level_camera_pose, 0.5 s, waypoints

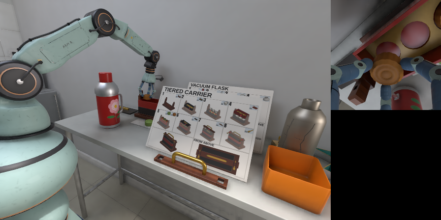R -117 232 999, -13 99 5, -13 4 -99, 47, tips 0 -31 146, 28 16 146, -26 15 147. Base. Camera 1238, 1 32 95, 100 -3 0
R471558500487599505487504401047t500500500i500500500m500500500 B500500500

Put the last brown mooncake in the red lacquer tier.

R471564500487599506486505401032t500508498i489494496m511494496 B499500500
